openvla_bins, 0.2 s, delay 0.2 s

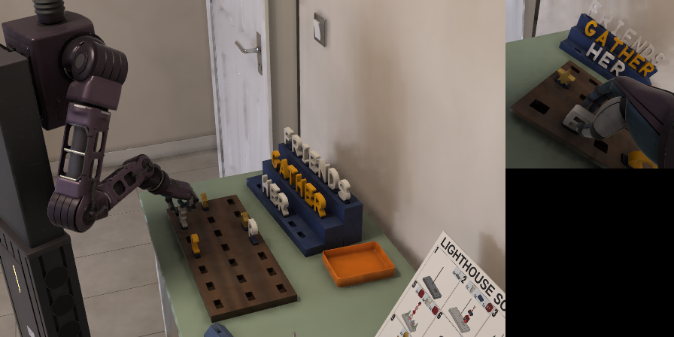R -192 107 1852, 4 77 63, 94 -24 23, 26, tips 13 20 105, 20 58 105, 5 58 106, -9 34 55, -18 33 50. Base. Camera 1063, -4 -87 -48

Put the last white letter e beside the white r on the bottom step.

128 128 129 128 128 128 81 128 128 128 128 128 128 128 128 128 128 128 128 128 128 128 128 128 128
